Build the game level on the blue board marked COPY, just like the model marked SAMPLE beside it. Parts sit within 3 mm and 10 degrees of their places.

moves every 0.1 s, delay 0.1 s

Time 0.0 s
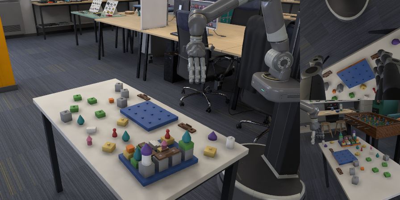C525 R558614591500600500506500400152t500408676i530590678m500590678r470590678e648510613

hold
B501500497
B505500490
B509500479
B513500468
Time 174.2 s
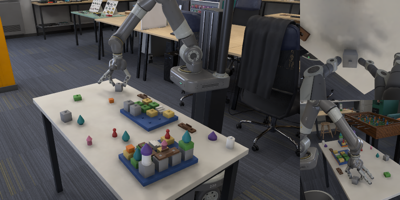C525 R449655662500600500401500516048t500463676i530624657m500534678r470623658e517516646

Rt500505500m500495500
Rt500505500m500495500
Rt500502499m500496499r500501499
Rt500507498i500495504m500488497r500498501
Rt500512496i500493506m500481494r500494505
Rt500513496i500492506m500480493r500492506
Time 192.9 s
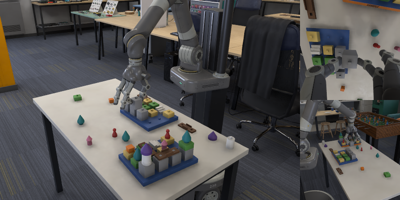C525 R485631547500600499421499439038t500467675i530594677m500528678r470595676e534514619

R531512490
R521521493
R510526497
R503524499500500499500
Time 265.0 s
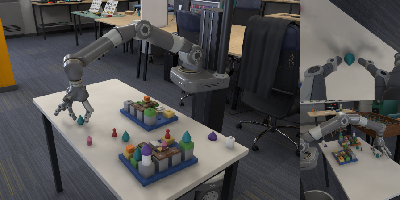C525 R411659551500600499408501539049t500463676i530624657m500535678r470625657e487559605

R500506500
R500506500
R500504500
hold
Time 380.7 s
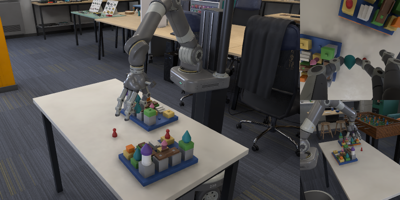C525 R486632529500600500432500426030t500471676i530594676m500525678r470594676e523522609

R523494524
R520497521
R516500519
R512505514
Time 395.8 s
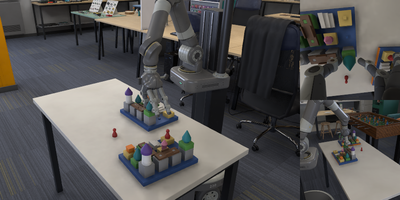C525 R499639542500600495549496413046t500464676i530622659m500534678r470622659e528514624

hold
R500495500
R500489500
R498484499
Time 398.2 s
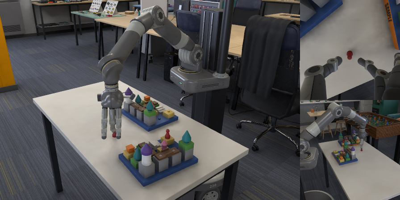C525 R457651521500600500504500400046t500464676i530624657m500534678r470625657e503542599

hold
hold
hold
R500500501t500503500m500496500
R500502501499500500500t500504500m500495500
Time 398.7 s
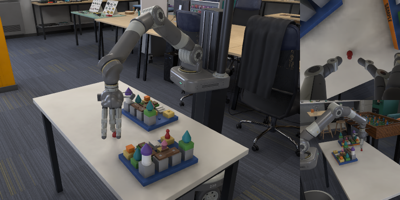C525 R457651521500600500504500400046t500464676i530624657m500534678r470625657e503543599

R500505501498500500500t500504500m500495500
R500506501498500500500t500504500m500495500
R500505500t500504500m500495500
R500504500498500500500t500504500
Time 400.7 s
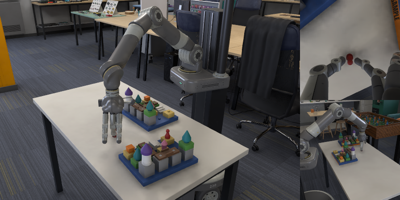C525 R457659521500600495504495400023t500476676i530622659m500522678r470622659e501543601

Rt500506500m500495500
Rt500506500m500495500
Rt500506500m500495500
Rt500506500m500495500
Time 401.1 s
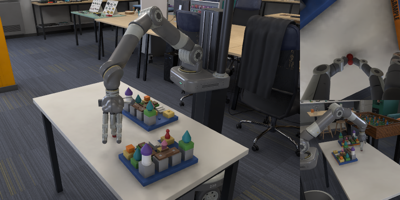C525 R457659521500600495504495400011t500482676i530622659m500516678r470622659e501543601

Rt500503498i500502498m500496498r500502498
Rt500505497i500499501m500491496r500499500
Rt500506496i500494505m500488494r500495504
Ri500492507m500489495r500493506
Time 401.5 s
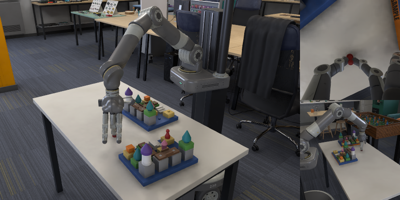C525 R457659521500600495504495400008t500484676i530621661m500515678r470619662e501543601

Rt500507498i500491507m500489496r500494504
Rt500507498i500492505r500495503
Ri500495503r500496503
Ri500498501r500492505
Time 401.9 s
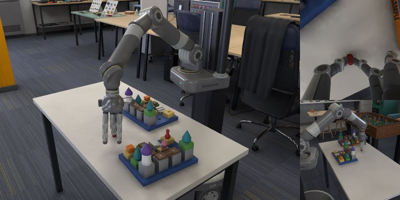C525 R457659521500600495504495400008t500484676i530608670m500515678r470610668e501543601

R500498501r500494504
R500494501r500498501
R501489501r500498501
R501485500
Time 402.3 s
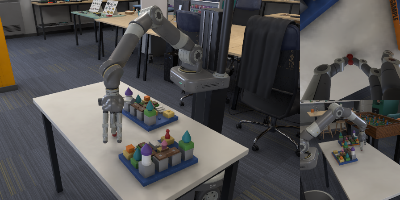C525 R457657522500600495504495400008t500484676i530603673m500515678r470605672e501543601

R500481500
R500476500r500497501
R502472501
R505468502r500497501
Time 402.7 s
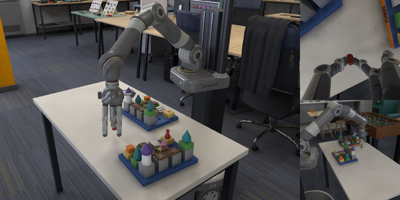C525 R457648522500600495504495400007t500484676i530603673m500515678r470601674e503539603

R509467505r500496502
R517468510r500495502
R524470514
R528472517500500500500
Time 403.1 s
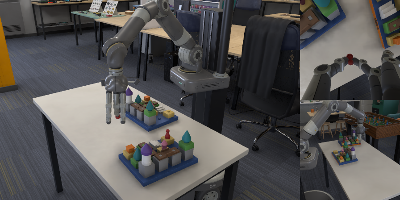C525 R463634525500600494504494400007t500484676i530603673m500515678r470596676e509531608

R530474519
R532477520500499499500
R533480521
R534484522
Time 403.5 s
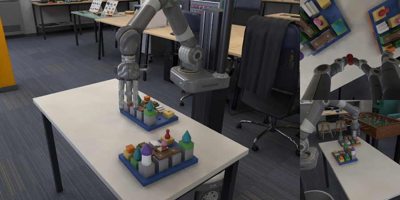C525 R477623533500600493505493400007t500484676i530603673m500515678r470595676e520519618

R536488522
R538494522
R539498524500501500500
R539501524
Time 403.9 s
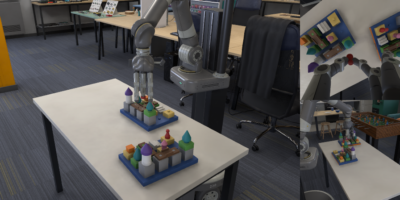C525 R493619543500600493504493400007t500484676i530603673m500515678r470595676e534511627

R538504524
R537510523
R535515522500499499500
R531520519
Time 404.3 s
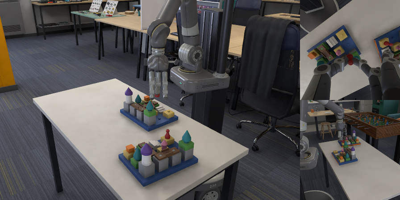C525 R510622554499600493504493400007t500484676i530603673m500515678r470595676e549506636

R526523517
R521524514
R518525510
R512525507
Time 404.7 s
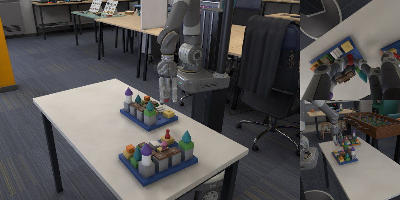C525 R521632561500600493505493400007t500484676i530603673m500515678r470595676e555505639

R507523504
R504519502
R502516500
R501512500
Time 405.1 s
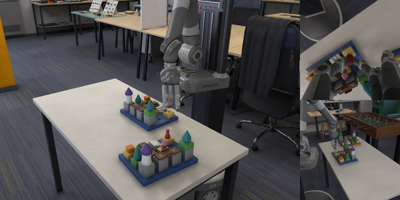C525 R524642562500600493504493400007t500484676i530603673m500515678r470595676e551506636

R500508500
hold
hold
hold
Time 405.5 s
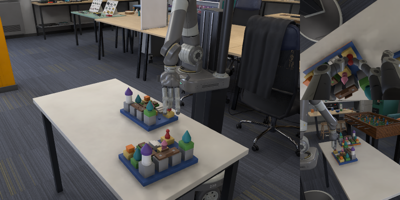C525 R524645562500600493505493400007t500484676i530603673m500515678r470595676e548507634

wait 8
R499500501
R498500501
R498500501
R499501501
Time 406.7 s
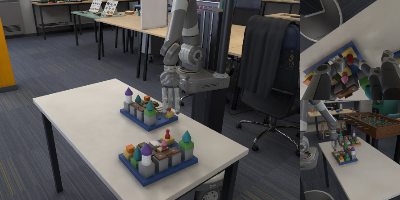C525 R524645562500600493505493400007t500484676i530603673m500515678r470595676e548507634

R500501500
R500501500
R500502500
R500503500
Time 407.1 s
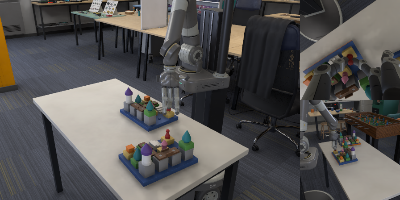C525 R523645562500600493505493400007t500484676i530603673m500515678r470595676e548507634

R500503500
R500503500
R500503500
R500500500
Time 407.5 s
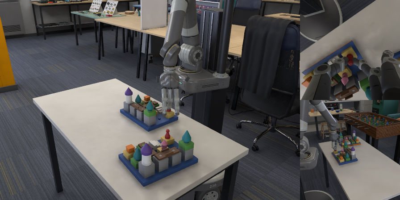C525 R523646562500600493505493400007t500484676i530603673m500515678r470595676e547507633

R500499500
hold
hold
hold
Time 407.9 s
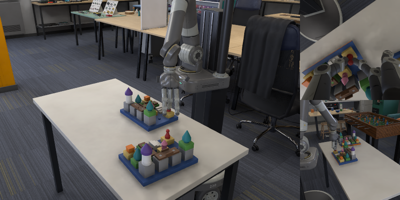C525 R523646562500600493505493400007t500484676i530603673m500515678r470595676e547507633

hold
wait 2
R500501500
R500502500
R500502500
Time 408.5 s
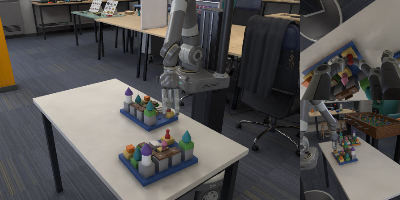C525 R523646562500600493505493400007t500484676i530603673m500515678r470595676e547507633

R500502500
R501502501
R500502501
R500502500
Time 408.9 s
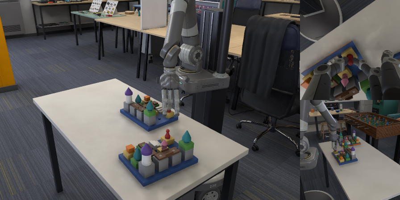C525 R523647562500600493505493400007t500484676i530603673m500515678r470595676e546507632

hold
hold
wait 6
Rt500503499i500503499m500494498
Rt500501500i500501500m500499500
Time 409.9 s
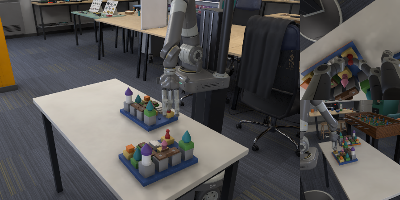C525 R523648562500600493505493400007t500484676i530603673m500515678r470595676e546507632

Rt500498500m500501500
Rt500497500m500503500
Rt500496500m500504500
Rt500491500i500507496m500508500r500508496
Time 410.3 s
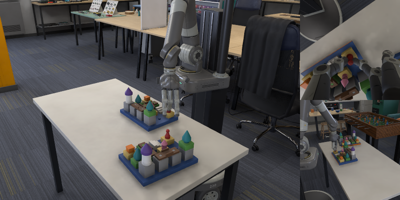C525 R523648562500600493505493400012t500482676i530603674m500517678r470595676e546507632

Rt500489500i500508495m500509500r500519490
Ri500512492m500507500r500520488
Rr500516489
Ri500506495r500511491
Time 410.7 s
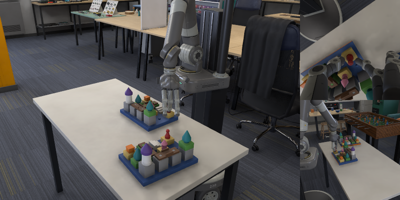C525 R523648562500600493505493400031t500472676i530612667m500526678r470613666e546507632

Ri500505496m500501500r500508493
Ri500505496r500506495
Ri500506495
hold
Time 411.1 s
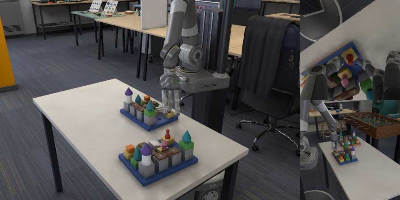C525 R523648562500600493505493400034t500471676i530615665m500527678r470625657e546507632

Ri500505496
Ri500505496
Ri500505496
R500496500t500492500i500505496m500508500
R500491500t500483500i500505496m500516500
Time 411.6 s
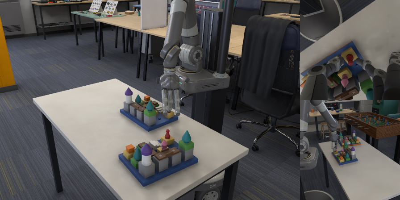C525 R523648562500600493505493400034t500470676i530619662m500528678r470625657e546507632

R500485501t500476500i500505496m500523500
R500480501t500473500m500526500
R500476500t500472500m500527500
R500472500t500474499i500502498m500527499
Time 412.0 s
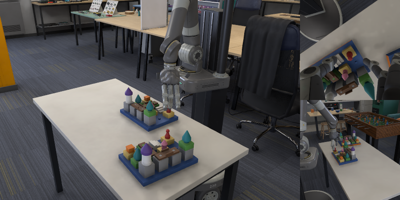C525 R523640562500600492505492400087t500445677i530623659m500555679r470625657e551506636

R500469500t500472499m500527499
R500467501t500474499m500523499
R502466502t500483500
R504467502t500491499m500505500
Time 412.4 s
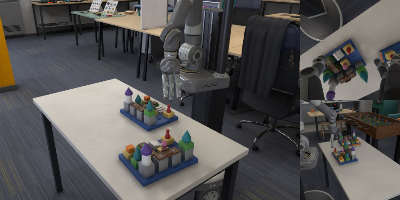C525 R524626563500600492505492400152t500412676i530623659m500588678r470625657e561505642

R507471503t500498499
R509476504
R509480505
R508483505t500499500
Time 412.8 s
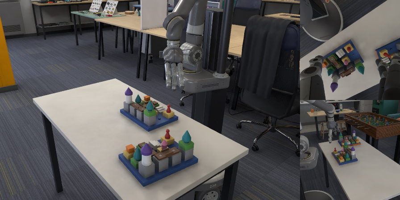C525 R527614564500600492505492400152t500408676i530623659m500591678r470625657e570505648

R507486504
R506489503
R504494502
R502498501500500500500
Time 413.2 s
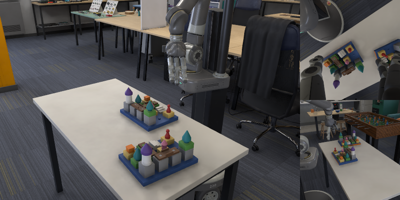C525 R530608566500600492505492400152t500407676i530623659m500591678r470625657e576505652

R500499500
hold
hold
hold
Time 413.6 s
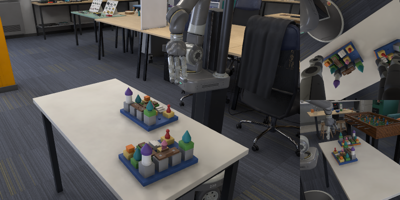C525 R530608566500600492505492400152t500407676i530623659m500591678r470625657e577506653

hold
hold
hold
hold
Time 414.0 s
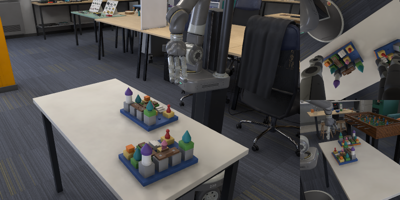C525 R530608566500600492505492400152t500407676i530623659m500591678r470625657e577505653

hold
hold
hold
hold
